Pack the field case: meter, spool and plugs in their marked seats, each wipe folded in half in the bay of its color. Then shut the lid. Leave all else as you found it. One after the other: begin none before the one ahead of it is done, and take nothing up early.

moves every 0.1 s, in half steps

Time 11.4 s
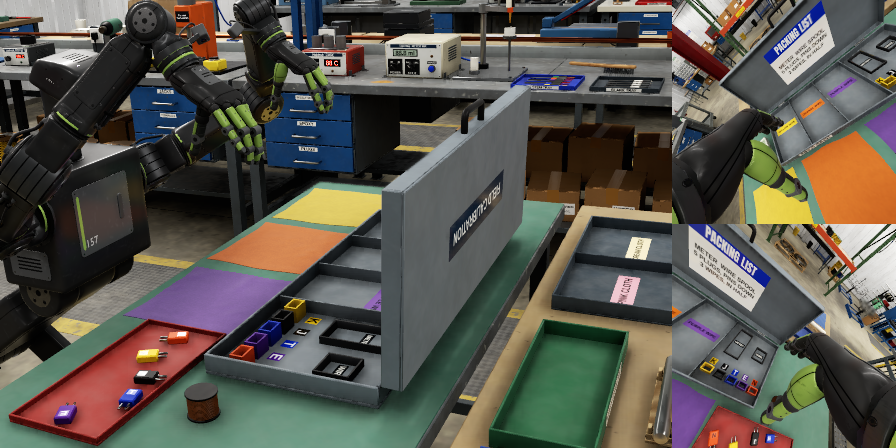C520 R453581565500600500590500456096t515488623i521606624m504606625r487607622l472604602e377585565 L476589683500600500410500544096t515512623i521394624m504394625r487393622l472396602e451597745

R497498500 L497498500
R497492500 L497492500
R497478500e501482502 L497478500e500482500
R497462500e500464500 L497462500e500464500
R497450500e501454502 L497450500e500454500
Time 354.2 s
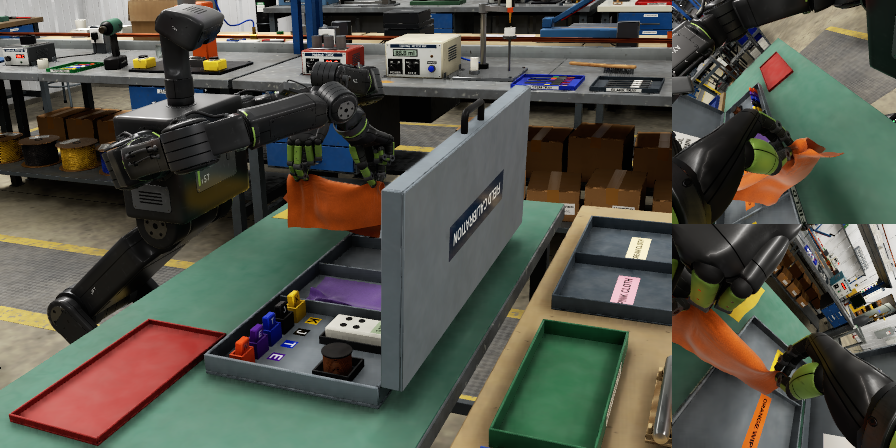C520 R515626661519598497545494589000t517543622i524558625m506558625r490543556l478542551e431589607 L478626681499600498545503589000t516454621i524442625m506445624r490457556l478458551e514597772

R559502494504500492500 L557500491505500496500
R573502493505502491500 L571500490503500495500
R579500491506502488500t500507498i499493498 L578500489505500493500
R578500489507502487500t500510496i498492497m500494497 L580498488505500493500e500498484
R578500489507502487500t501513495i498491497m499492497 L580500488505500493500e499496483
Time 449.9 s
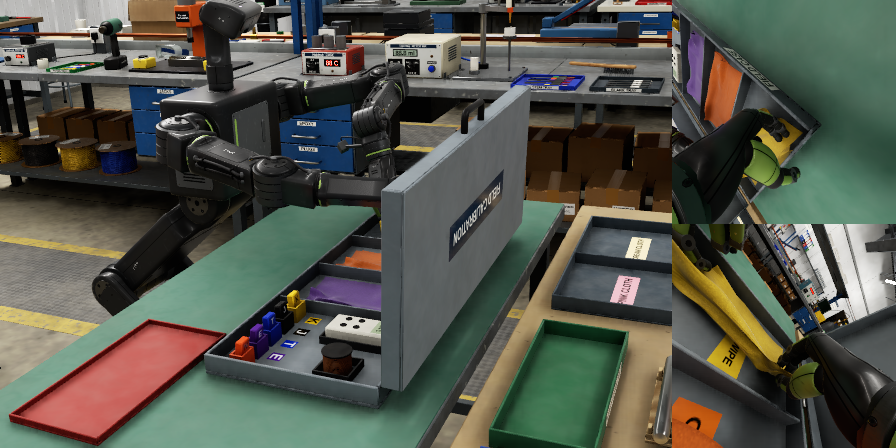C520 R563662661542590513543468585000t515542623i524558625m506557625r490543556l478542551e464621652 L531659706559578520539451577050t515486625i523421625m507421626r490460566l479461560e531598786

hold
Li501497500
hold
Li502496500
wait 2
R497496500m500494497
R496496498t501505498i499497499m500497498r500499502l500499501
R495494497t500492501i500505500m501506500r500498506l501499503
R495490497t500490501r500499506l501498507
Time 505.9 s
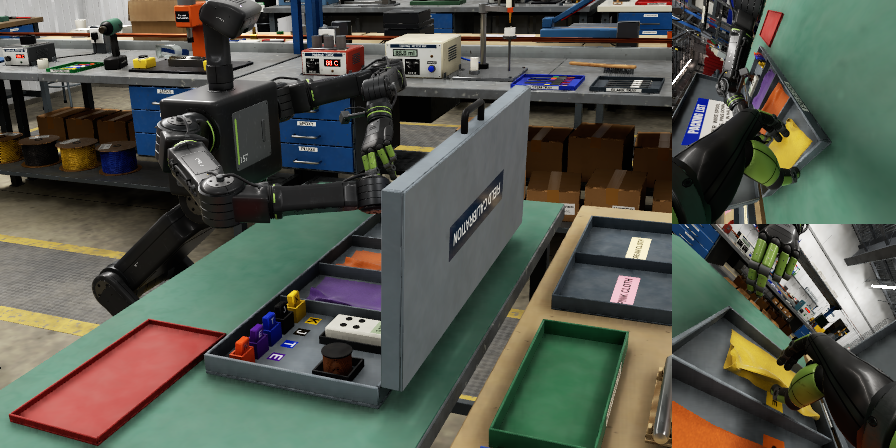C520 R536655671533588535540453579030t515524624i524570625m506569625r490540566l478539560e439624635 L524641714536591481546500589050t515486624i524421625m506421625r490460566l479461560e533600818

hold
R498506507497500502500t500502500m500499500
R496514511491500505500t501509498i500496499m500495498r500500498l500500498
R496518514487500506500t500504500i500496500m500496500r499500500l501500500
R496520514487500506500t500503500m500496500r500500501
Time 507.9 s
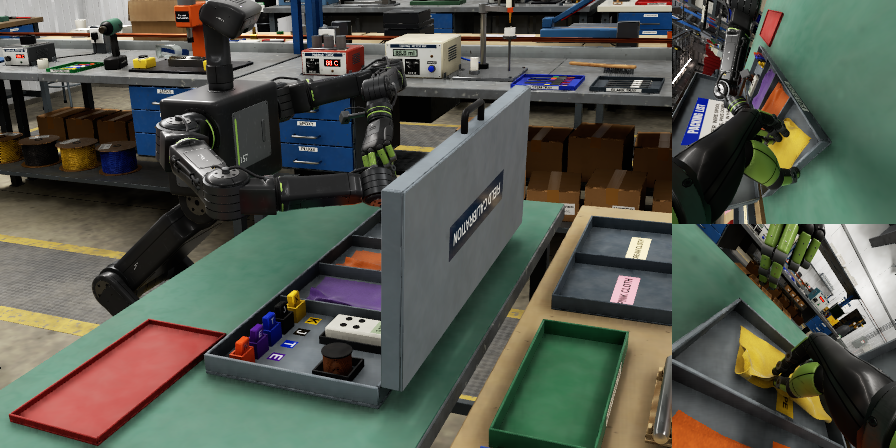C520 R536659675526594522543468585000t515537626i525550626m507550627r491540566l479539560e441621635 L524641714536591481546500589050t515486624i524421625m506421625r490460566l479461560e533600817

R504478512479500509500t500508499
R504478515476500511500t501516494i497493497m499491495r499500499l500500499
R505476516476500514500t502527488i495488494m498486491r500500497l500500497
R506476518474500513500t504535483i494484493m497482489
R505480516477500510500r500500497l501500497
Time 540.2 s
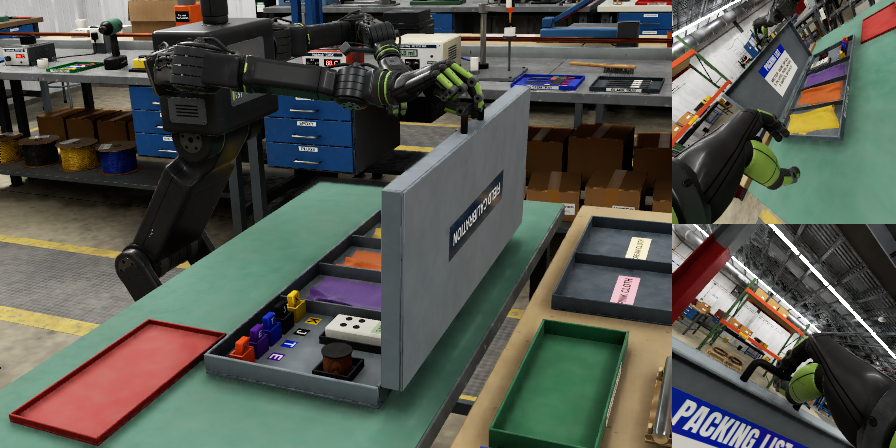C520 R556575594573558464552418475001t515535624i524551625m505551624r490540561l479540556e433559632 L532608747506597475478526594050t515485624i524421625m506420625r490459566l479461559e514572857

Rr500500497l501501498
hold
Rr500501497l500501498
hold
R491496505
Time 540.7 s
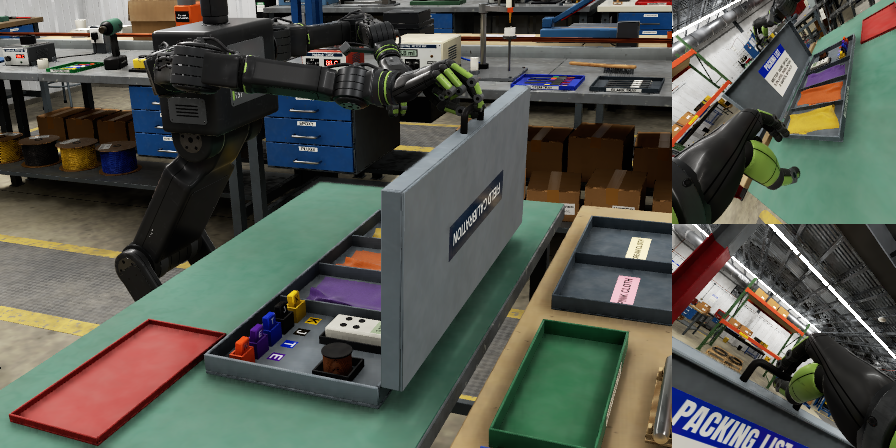C520 R555575594573558463552418475001t515535624i524550625m505551624r490541557l479541553e433558632 L532608747506597475478526594050t515485624i524421625m506420625r490459566l479461559e514572857

R485494507m500494497r499501499l500501498
R476494511
R467494516
R458496521t501518494r500502499e463484491
R449496525
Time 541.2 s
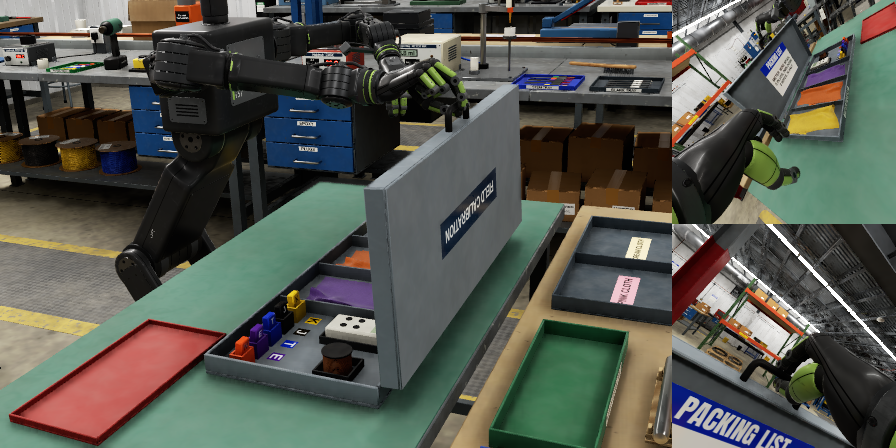C520 R549575597573557463552418475001t515535624i524550625m505551624r490542556l478542551e426556630 L532608747506597475478526594050t515485624i524421625m506420625r490459566l479461559e514572857

R441498529
R436502533501500502500
R435506534
R433508535e439504494
R432512536e439506497
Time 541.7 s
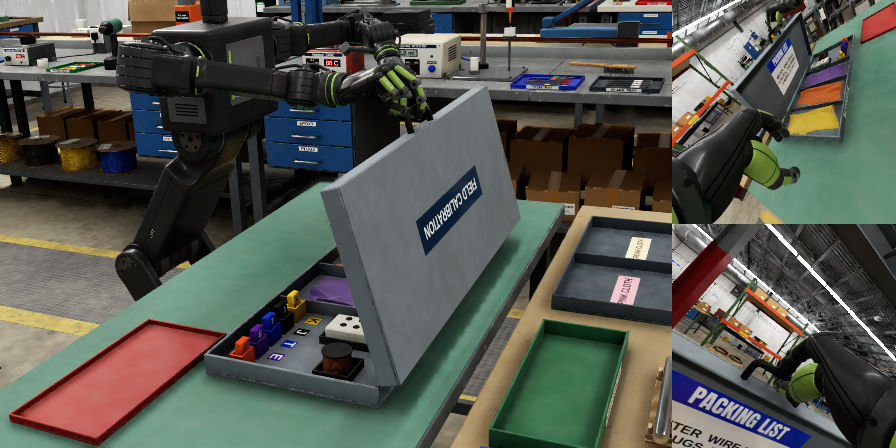C520 R531577606573558463552418474001t514534624i523549625m505551624r490543556l478542551e409556628 L532608747506597475478526594050t515485624i524421625m506420625r490459566l479461559e514572857

R432514536501498502500e438520499
R433518535m500496498e438532499
R435520534500500503500
R435524534500500503500
R435528534
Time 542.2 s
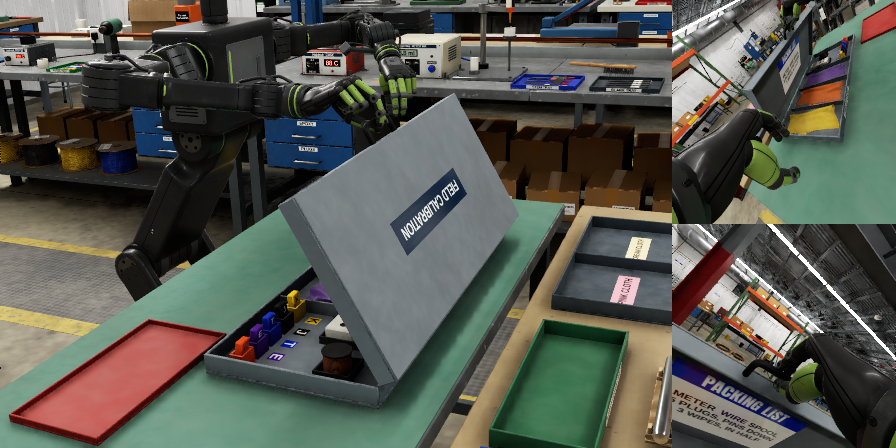C520 R514585614572559464553419474000t514534624i523549625m506550624r490543556l478542551e392564628 L532608747506597475478525594050t515485624i524421625m506420625r490459566l479461559e514572857

R438530534502500503500
R439532533
R441536532501498504500t502519493m500498499
R442538530
R444542532501500504500
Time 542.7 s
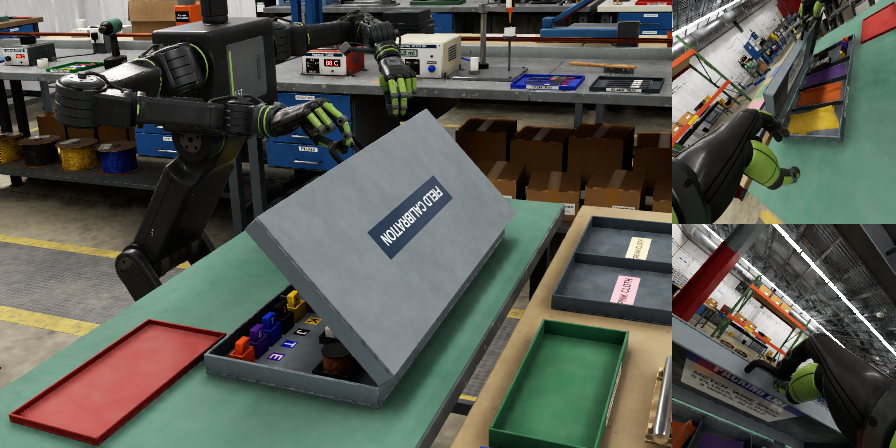C520 R500595621571561465555421473000t514534624i523548624m506550624r490543556l478542551e378571631 L532608747506597475478525594050t515485624i524421625m506420625r490459566l479461559e514572857

R446544532
R448546531501500504500
R450548530502498503500
R451550529504498505500
R453552527502500506500
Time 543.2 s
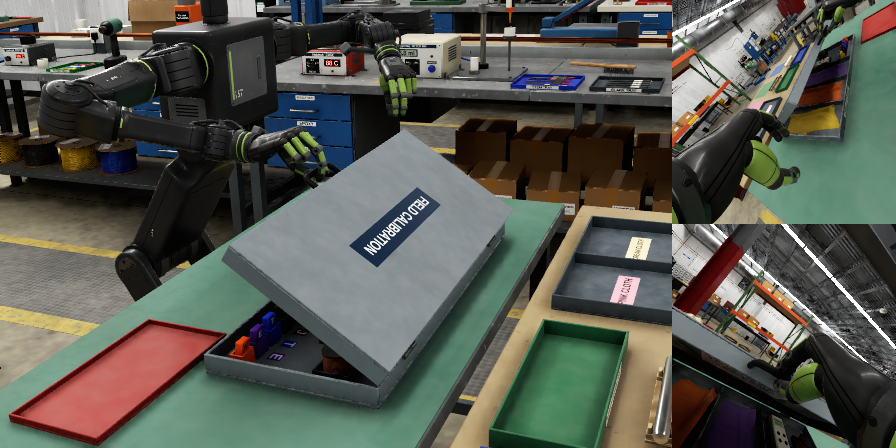C520 R488609627569564466557423472000t514534624i523548624m506550624r490543556l478542551e368575636 L532608747506597475478525594050t515485624i524421625m506420625r490459566l479461559e514572857

R457554526502500506500
R460554524e493494501
R465550523501498504500e502492499
R469546519502498506500e506494495
R475538517
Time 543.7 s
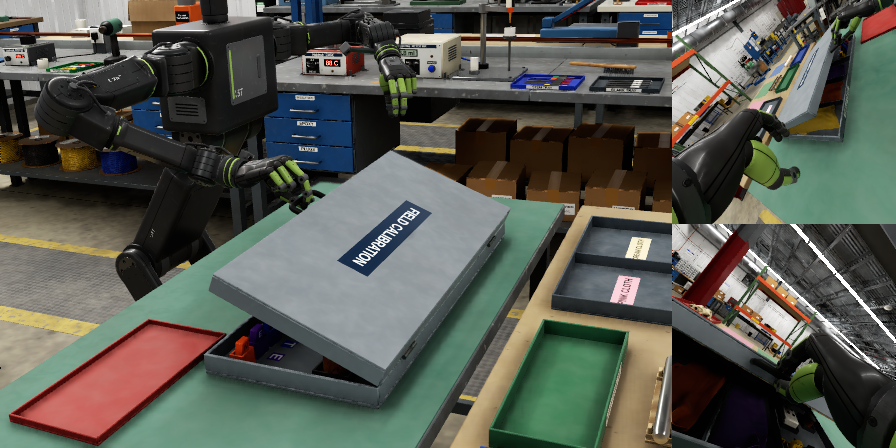C520 R479626631567567467560425471000t514534624i523549625m506551624r490543556l478542551e368574636 L532608747506597475478525594050t515485624i524421625m506420625r490459566l479461559e514571857

R481530515502500503500
R486516511
hold
R492498509
R492496509500500503500
hold
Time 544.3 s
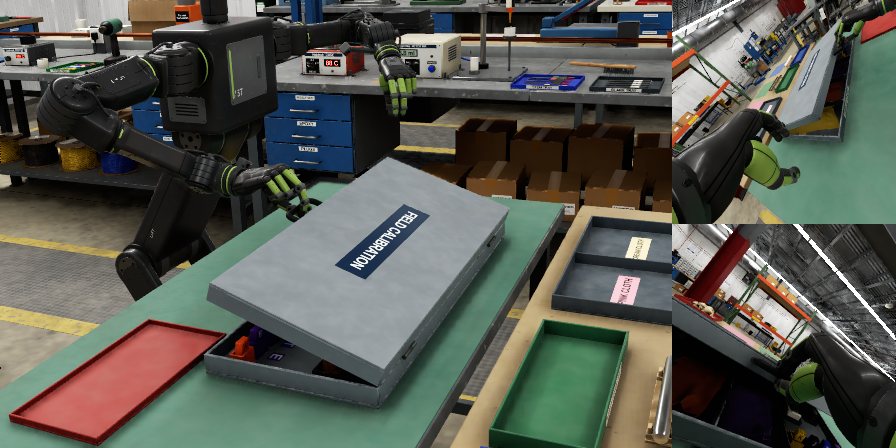C520 R478629632566567467560426470000t514535624i523549625m506551624r490543556l478542551e370574635 L532608747506597475478525594050t515485624i524421625m506420625r490459566l479461559e514571857

hold
R490504510
R486514511502500503500
R484526512
R483532514501498504500
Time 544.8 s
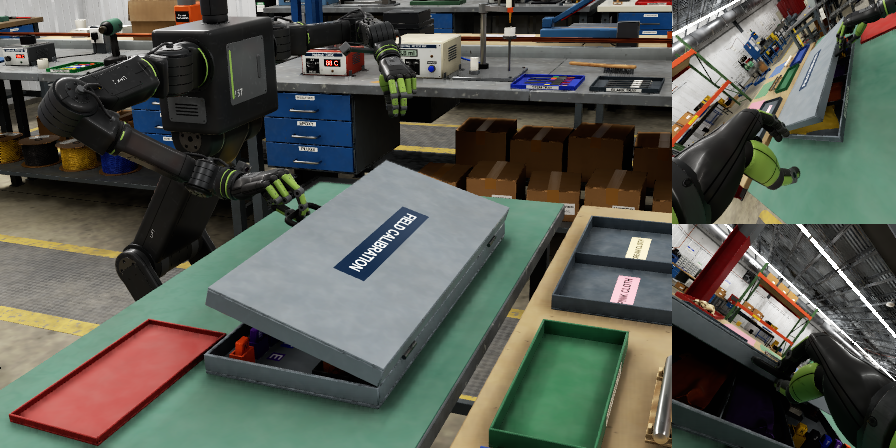C520 R477632632566568467560426470000t514535624i523549625m506551624r490543556l478542551e371574634 L532608747506597475478525594050t515485624i524421625m506420625r490459566l479461559e514571857

R481540515502498506500
R481544515502500506500
R483546514502500506500e518514494
R483544514e513516494
R484540512502500506500e515516496
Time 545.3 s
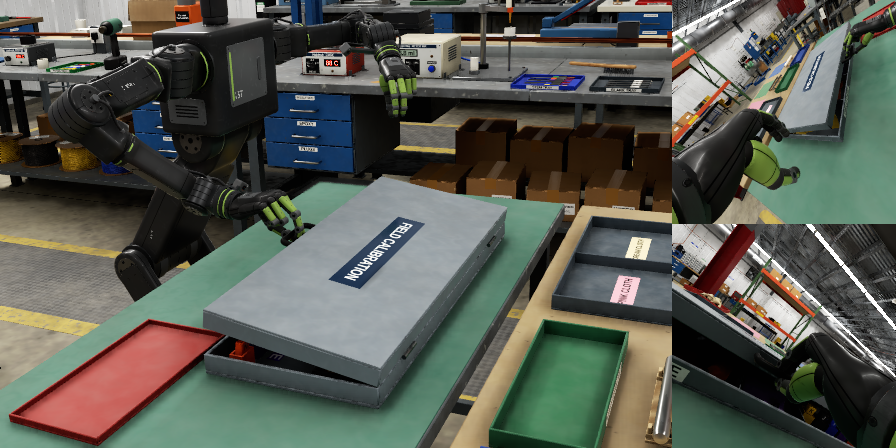C520 R474643633564570468563429469000t514537623i523550625m506551624r490543556l478542551e376577632 L532609747506597475478525594050t515485624i524421625m506420625r490459566l479461559e514572857

R487536513e516512495
R489532512t503517493i497488495m500497499
R490528510501498504500
R490522510
R490520510501500504500
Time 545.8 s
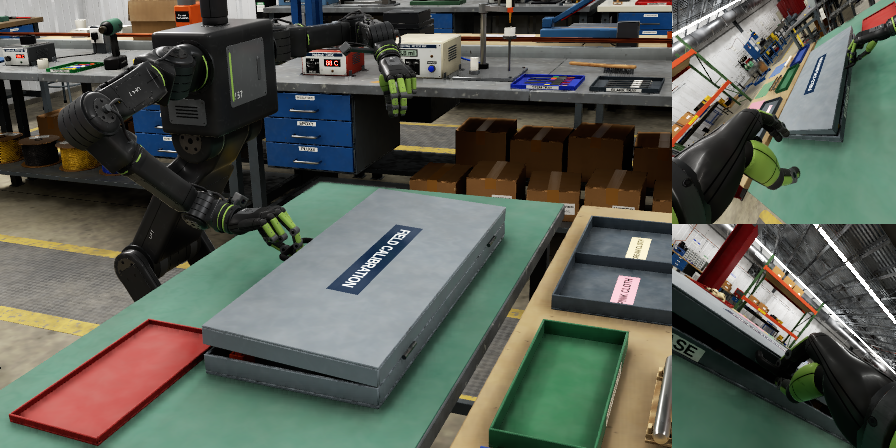C520 R473652634563571469564430468000t514538623i526550625m506550624r490543556l478542551e381580631 L532608747506597475478526594050t515485624i524421625m506420625r490459566l479461559e514572857

R492518509501500504500t503515494i494487494
R492514509
R492510509
R491510507501500504500
hold
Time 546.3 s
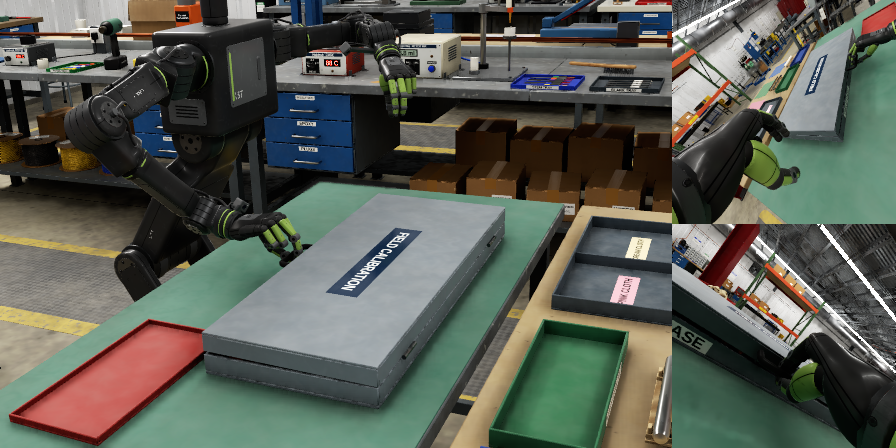C520 R473655635562572469565431468000t513539623i520551625m506550624r490543556l478542551e383582630 L532608747506597475478526594050t515485624i524421625m506420625r490459566l479461559e514572857

R491502505
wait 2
R491502505
R492504503
R492506503
R494504502
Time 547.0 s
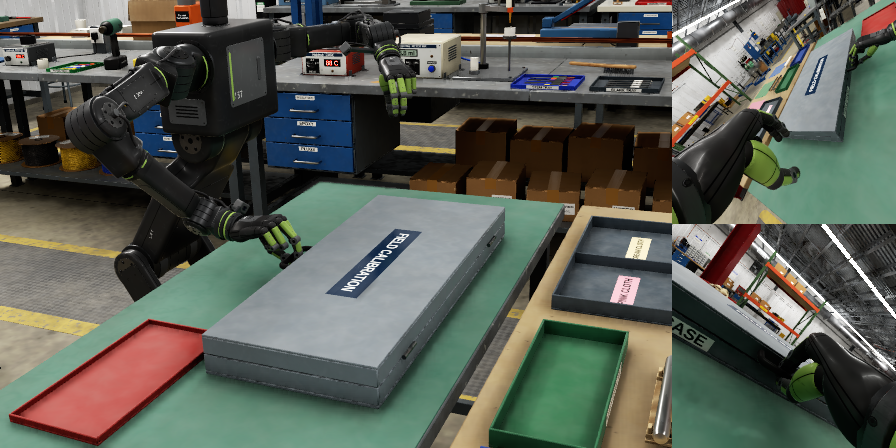C520 R473657635561573469566432468000t513539623i520551625m506550624r490543556l478542551e384582630 L532608747506597475478526594050t515485624i524421625m506420625r490459566l479461559e514572857

hold
Rt504515495i500486495m500493496
hold
hold
R492502506t502512496i497488495m499496498
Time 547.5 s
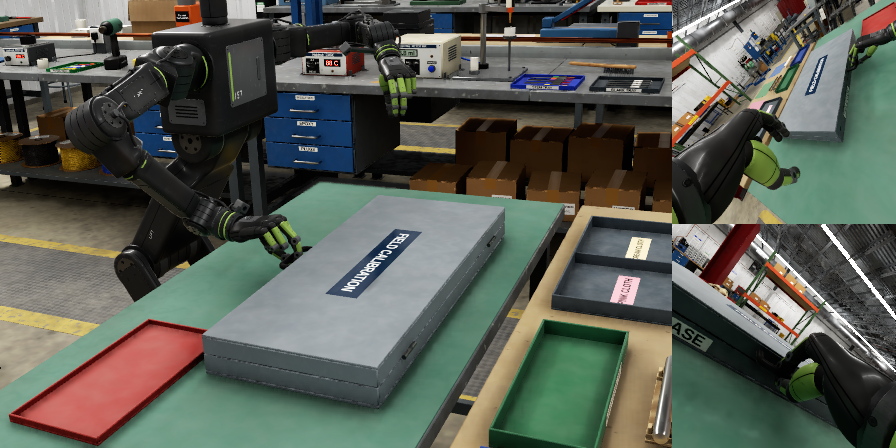C520 R473656634561573469565431468000t514538623i525551626m507548623r490543556l478542551e384582630 L532608747506597475478526594050t515485624i524421625m506420625r490459566l479461559e514572857

R489500509t500505499i498496499m499499500
R489498509t500500499i499501500m500501500
R488498507t500501499i499500500
R488496507t500499499i499504501m500503499
R486496508t500498500i498502500m500504499
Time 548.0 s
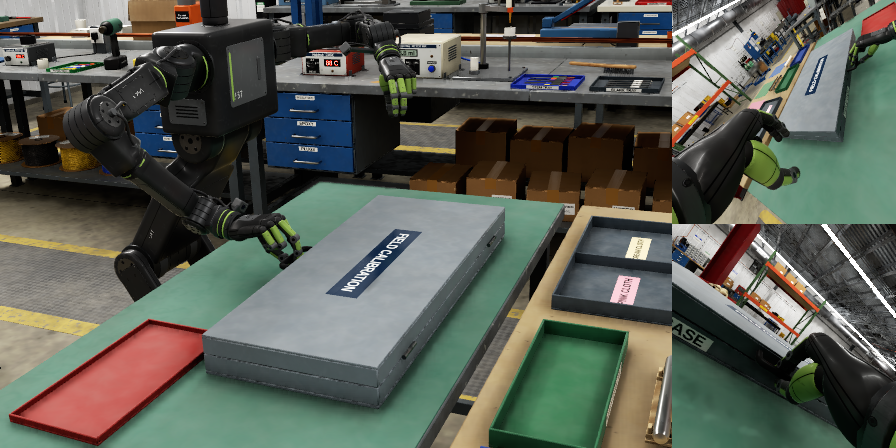C520 R472656635561573469566432468003t514535623i524555627m507552625r490543556l478542551e383582630 L532608747506597475478526594050t515485624i524421625m506420625r490459566l479461559e514572857

R486492508t500489500i499513499m501516500r500498504l500499503
R485488510t501492501i499507497m499508499r500499504
R482482509t501490501i500515496m499512499r500497505l501498506
R482480509t501497501i501507499m499505500r500499505l500499503
R479476509t501500500m500503500r500499505l500500503
